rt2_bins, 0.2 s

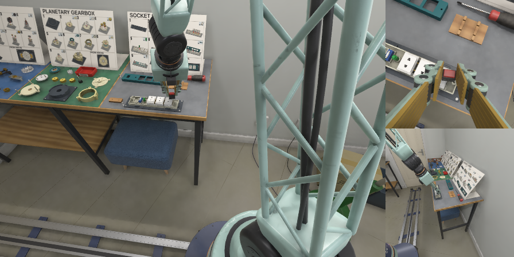R 691 72 84, 45 -6 -89, -18 -98 -2, 27. Base. Camera 53 185 591, 61 -20 -77, -32 -95 0

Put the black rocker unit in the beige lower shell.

0 134 142 129 129 127 157 255 128 128 128
